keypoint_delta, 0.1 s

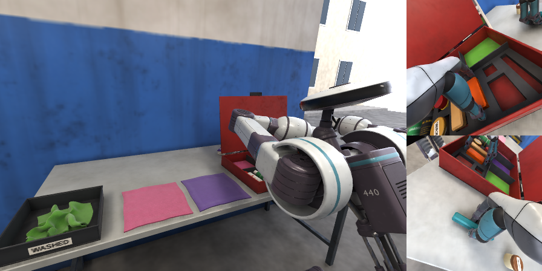R 868 515 1335, 19 98 8, -91 21 -35, 16, tips 21 40 153, 30 76 155, 5 76 155. L 607 499 1089, -3 100 -1, 39 0 -92, 104, tips 20 5 154, 30 -120 156, 5 -119 154. Base. Camera 1361, 1 28 96, 100 -2 0

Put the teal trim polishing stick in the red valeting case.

R500501500486502495513496505t501511497i500493498m500495498 L500501501502499494498499503t500501500i500500500m500500500 B500500500
